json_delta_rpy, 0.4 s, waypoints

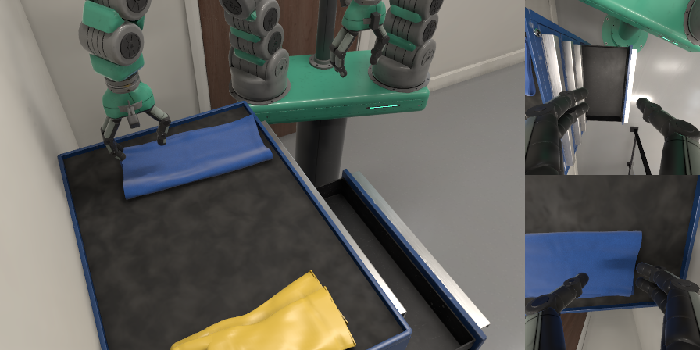R 483 -502 1049, 0 0 -100, 27 -96 0, 67, tips 0 -43 146, 12 41 147, -12 41 147. L 345 -24 1110, 0 0 -100, -31 95 0, 68, tips 0 43 146, 12 -42 147, -12 -42 147. Camera 1219 -329 1689, -69 7 -72, 12 99 -2

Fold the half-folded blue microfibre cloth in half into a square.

{"right": {"position": {"x": -14.9, "y": -13.2, "z": -27.7}, "rotation": {"roll": 0.1, "pitch": 0.1, "yaw": -1.3}, "grip": 0.36, "thumb": {"thumb_x": 0.0, "thumb_y": 9.1, "thumb_z": 0.1}, "index": {"index_x": 0.0, "index_y": -8.8, "index_z": 0.1}, "middle": {"middle_x": 0.0, "middle_y": -7.8, "middle_z": 0.1}}, "left": {"position": {"x": -0.1, "y": 0.0, "z": 0.1}, "rotation": {"roll": 0.0, "pitch": 0.0, "yaw": 0.1}, "thumb": {"thumb_x": 0.0, "thumb_y": -0.1, "thumb_z": 0.0}, "index": {"index_x": 0.0, "index_y": 0.2, "index_z": 0.2}, "middle": {"middle_x": 0.0, "middle_y": -0.3, "middle_z": 0.0}}}
